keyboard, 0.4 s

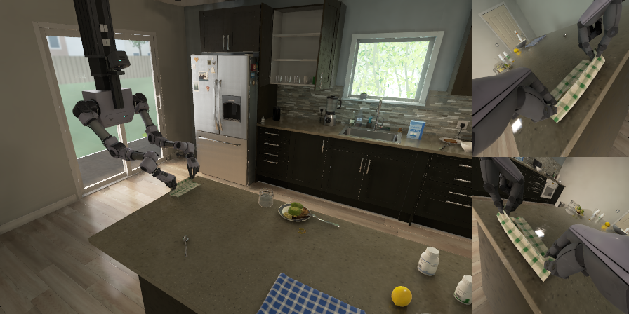R -413 803 1464, 15 98 12, 99 -14 -9, 0, tips 15 43 123, 21 54 126, 5 50 124, -12 43 56, -28 40 51. L -316 802 1616, -5 98 -19, -51 14 85, 0, tips 14 -39 124, 21 -49 125, 5 -50 125, -12 -43 55, -28 -40 50. Base. Camera 852, 0 37 93, 100 0 0

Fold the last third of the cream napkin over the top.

L> thumb 0 -1 -1 index 0 1 -1 middle 0 2 -1 B 35 0 0.1
